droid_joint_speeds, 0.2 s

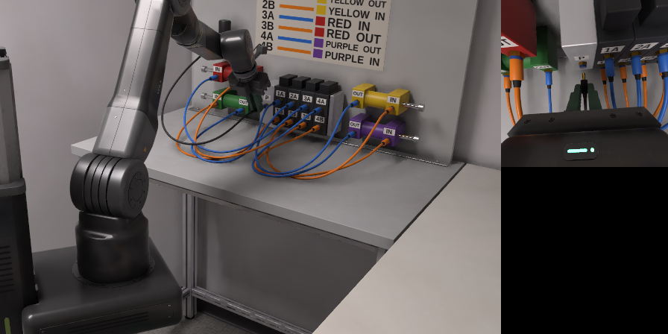R joints -49 42 68 -11 42 22, 583 456 95, 42 27 -87, 55 -84 0, 12. Torso joints 366. Base. Camera -150 -1106 565, 39 85 -36, 91 -41 4

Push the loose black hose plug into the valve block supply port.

[0.00, 0.03, -0.05, 0.01, 0.02, -0.01, 1.00, 0.000, 0.000, 0.000, 0.00]
